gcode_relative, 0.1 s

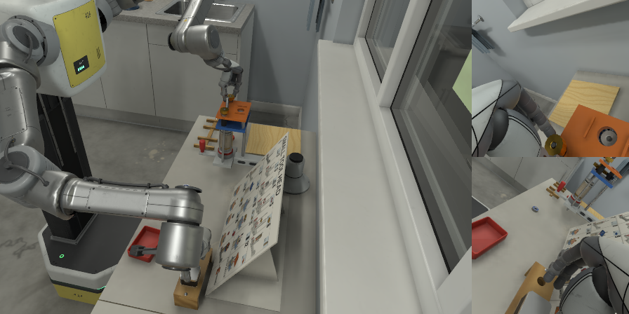R 619 -498 122, -1 -1 -100, -1 100 -1, 58, tips 13 14 134, 26 87 136, 7 88 136, -11 43 71. L 595 43 291, 0 0 -100, -49 -87 0, 14, tips 15 -30 135, 17 -70 136, 7 -49 67, -11 -47 60. Base. Camera 779 -954 816, -12 78 -61, 98 19 5

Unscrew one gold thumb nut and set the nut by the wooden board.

T2 G91 G1 X-0.2 Y-0.3 Z0.2 A-0.1 B0.0 C-0.2 S13.7
T2 M100 (index) 0.0 -1.1 0.2
